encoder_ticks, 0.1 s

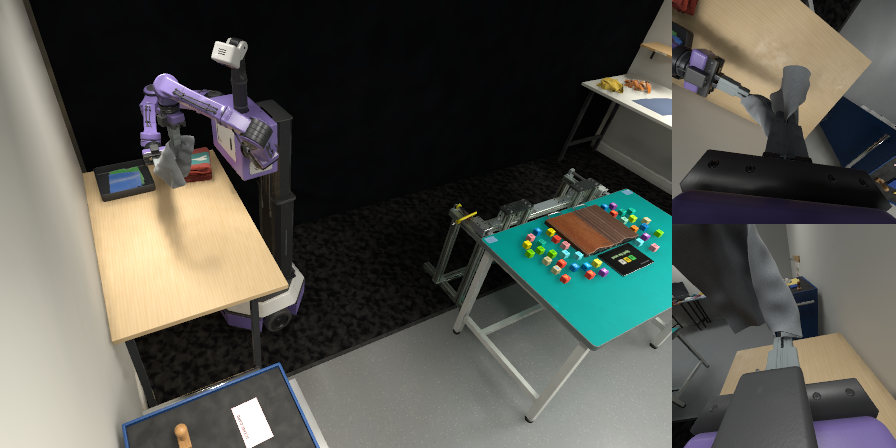R joints 91 47 83 121 -12 -10 -78, 439 77 1160, 14 98 -14, 99 -14 0, 2. L joints 156 41 64 99 92 131 -160, 386 171 1333, 0 0 -100, -25 97 0, 3. Torso joints 810. Base. Camera 761 1651 2219, -47 -60 -65, -83 56 8
3079,2583,2987,3420,1915,1938,1166,2,3822,2512,2774,3176,3098,3535,228,3,810,0,0,2048

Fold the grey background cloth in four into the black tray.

3353,2556,2798,3429,1936,1905,1307,0,3817,2531,2762,3193,3087,3523,235,5,810,0,0,2048
